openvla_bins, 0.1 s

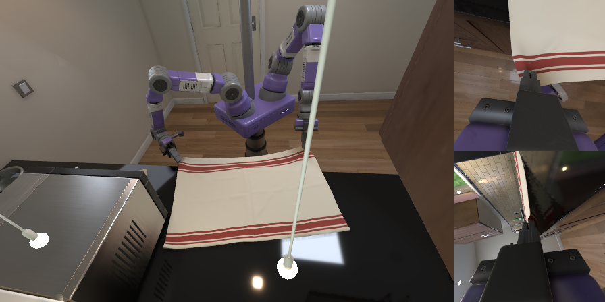R -227 45 1040, 59 64 -49, 1 60 80, 2. L 361 -25 1010, 4 96 26, -98 -2 21, 2. Camera 754, -13 -72 -68

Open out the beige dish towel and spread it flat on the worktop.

128 128 128 128 128 128 12 128 128 128 128 128 128 12
